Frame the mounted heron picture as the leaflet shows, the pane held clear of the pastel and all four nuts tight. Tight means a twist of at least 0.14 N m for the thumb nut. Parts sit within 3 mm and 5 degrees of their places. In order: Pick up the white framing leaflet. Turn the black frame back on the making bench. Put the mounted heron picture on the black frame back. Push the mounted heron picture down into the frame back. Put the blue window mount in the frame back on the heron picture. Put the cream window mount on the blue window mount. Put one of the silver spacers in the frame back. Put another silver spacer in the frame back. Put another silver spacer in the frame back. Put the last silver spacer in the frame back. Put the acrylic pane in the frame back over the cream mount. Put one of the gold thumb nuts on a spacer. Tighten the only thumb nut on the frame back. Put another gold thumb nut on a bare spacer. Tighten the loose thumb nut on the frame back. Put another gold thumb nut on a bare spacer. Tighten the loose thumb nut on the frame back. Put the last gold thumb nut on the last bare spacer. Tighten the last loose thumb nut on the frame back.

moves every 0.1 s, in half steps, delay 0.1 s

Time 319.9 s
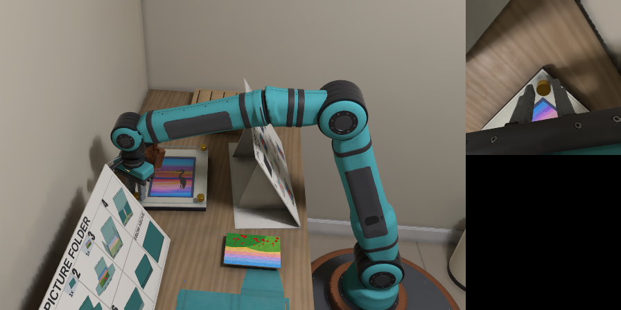C537 R442737506501600500410501545029

R502496499501356502500
R502496500500356500500
R502496500500370500495
R502498500500446500500
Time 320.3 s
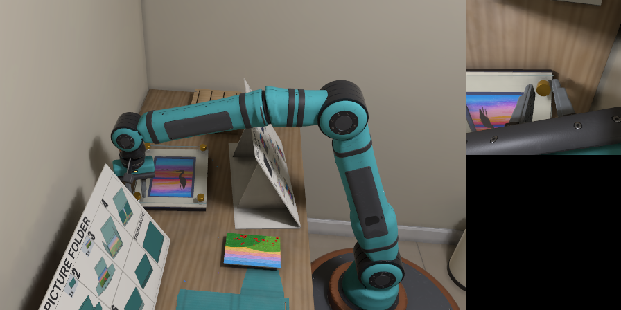C537 R442736506500600500406500466029

R502496501499532502485
R503496499499602502500
R503496499500632500500
R503496499500642500500
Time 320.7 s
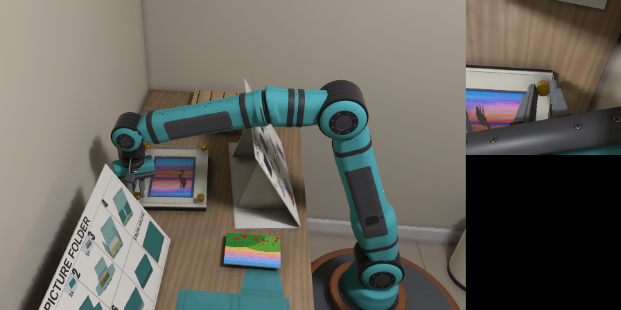C537 R442736506500600500402500479021

R504496500500644500500
R504496500500646500500
R502496499500646500500
R503496501500646500500
